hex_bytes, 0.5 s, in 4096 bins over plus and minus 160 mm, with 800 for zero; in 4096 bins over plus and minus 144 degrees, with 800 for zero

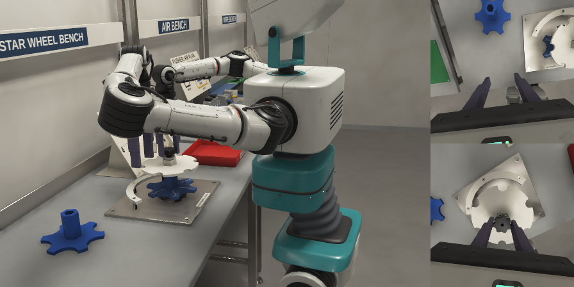R -170 449 1329, 0 100 0, 81 0 58, 47. L -202 363 1025, 0 100 0, 28 0 96, 66. Base. Camera 629, -1 31 95, 100 3 0

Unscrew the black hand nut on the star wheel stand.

7F68027FD7FF7FD4B8BCF8008008008008008007C8800800800
